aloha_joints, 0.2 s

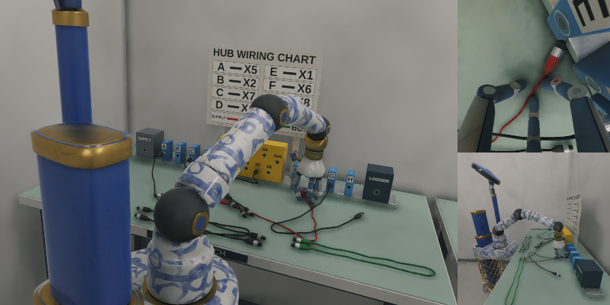R joints 6 53 2 59 2 65 48, 677 -36 16, 5 5 -100, 60 -80 -1, 28, tips 0 -22 147, 19 11 147, -19 11 147. Torso joints 472. Base. Camera -480 -447 545, 80 51 -31, 55 -83 6
[0.097, 0.932, 0.033, 1.022, 0.031, 1.141, 0.841, 0.20, 0.000, -0.022, 0.147, 0.019, 0.011, 0.147, -0.019, 0.011, 0.147, 0.472, 0.000, 0.000, 0.000]

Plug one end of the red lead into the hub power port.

[0.097, 0.932, 0.034, 1.022, 0.032, 1.140, 0.841, 0.13, 0.000, -0.017, 0.147, 0.015, 0.009, 0.147, -0.015, 0.008, 0.147, 0.472, 0.000, 0.000, 0.000]
